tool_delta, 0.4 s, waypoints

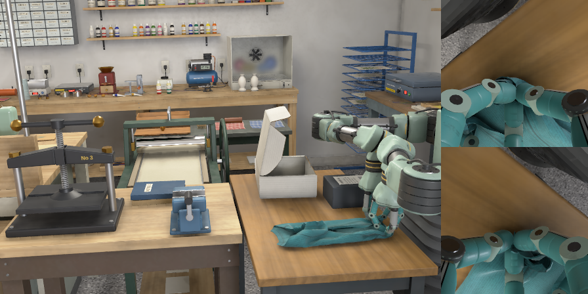R 444 609 1329, 1 100 -8, 18 -8 -98, 2, tips 0 -10 144, 8 3 143, -7 4 143. L 450 605 1239, -1 100 9, -3 9 -100, 1, tips 0 9 144, 7 -2 143, -7 -5 143. Base. Camera 622, -1 27 96, 100 3 0

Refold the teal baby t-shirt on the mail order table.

R497500497500500500513t500518488i477487481m523487481 L498500497500500500514t500482488i476512481m523514482 B500500500
